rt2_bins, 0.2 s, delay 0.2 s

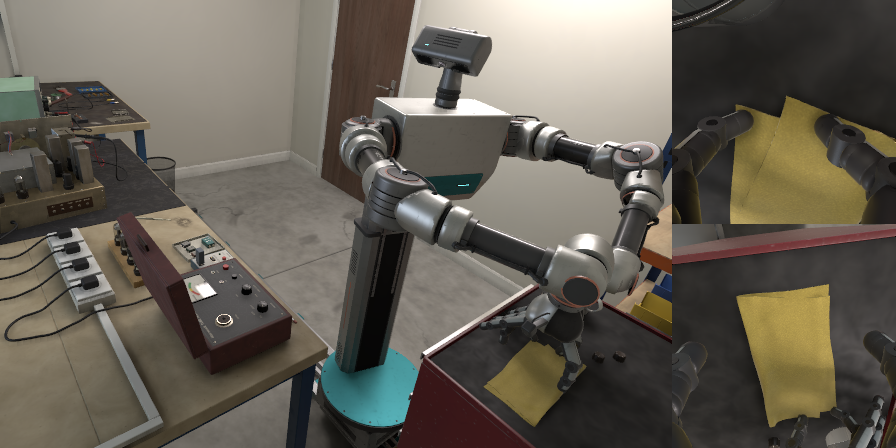R 670 -147 1096, -4 -1 -100, -97 -25 4, 110, tips 0 -65 145, 23 102 129, 0 63 146, -23 99 132. L 561 62 979, -2 9 -100, 91 42 2, 42, tips 0 31 145, 23 -103 129, 0 -29 146, -23 -102 129. Base. Camera 1052 -792 1682, -78 39 -48, 39 92 11

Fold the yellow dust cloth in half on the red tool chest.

0 128 128 128 128 128 128 33 128 128 128 128 128 128 128 128 128 128 128 128 127 128 127 128 128 128 203 128 122 126 128 133 132 128 136 126 128 133 132 128 128 128
